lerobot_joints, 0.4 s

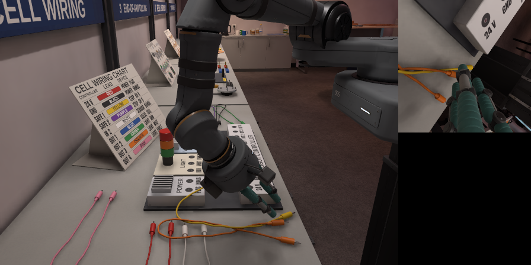R joints 16 -52 67 105 -6 55 18, 323 78 54, -57 -28 -77, 2 -95 33, 26. Torso joints 851. Base. Camera 474 678 475, 1 -93 -37, -100 0 -2
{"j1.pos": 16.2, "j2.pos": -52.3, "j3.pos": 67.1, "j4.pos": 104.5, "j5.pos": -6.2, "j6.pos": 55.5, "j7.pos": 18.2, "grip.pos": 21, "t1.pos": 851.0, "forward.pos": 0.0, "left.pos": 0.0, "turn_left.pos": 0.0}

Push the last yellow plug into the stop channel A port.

{"j1.pos": 19.1, "j2.pos": -63.7, "j3.pos": 61.7, "j4.pos": 116.2, "j5.pos": -3.1, "j6.pos": 41.3, "j7.pos": 32.6, "grip.pos": 18, "t1.pos": 851.0, "forward.pos": 0.0, "left.pos": -0.2, "turn_left.pos": 0.0}
